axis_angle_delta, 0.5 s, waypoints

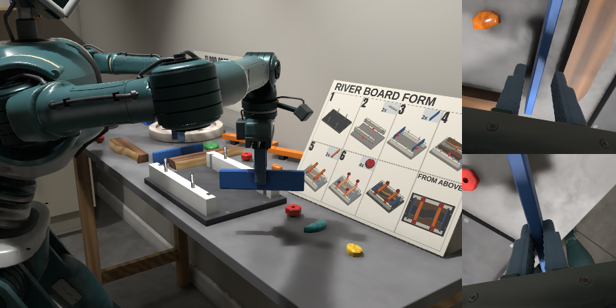R 454 -168 129, 0 0 -100, -33 -94 0, 11. L 345 391 73, 0 -1 -100, 36 -93 1, 30. Base. Camera 222 -1056 456, 18 94 -29, 98 -20 -2

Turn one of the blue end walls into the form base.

right position: -1.3 10.2 0.0; rotation: 0.00 0.00 1.00 34.4; gripper: 0.0
left position: 0.0 0.0 0.0
